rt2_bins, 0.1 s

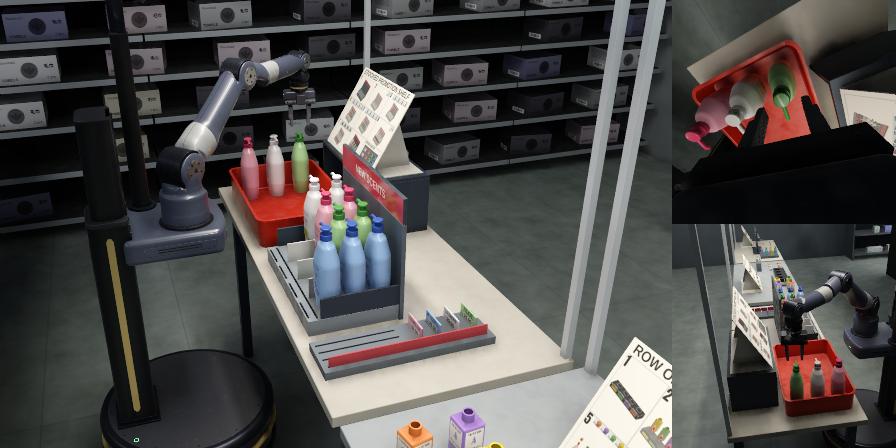R 542 412 1054, 0 1 -100, 99 -12 0, 50. Base. Camera -111 -1963 1799, 29 86 -43, 95 -32 -1

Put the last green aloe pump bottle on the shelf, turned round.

0 127 127 122 128 128 126 139 128 128 128
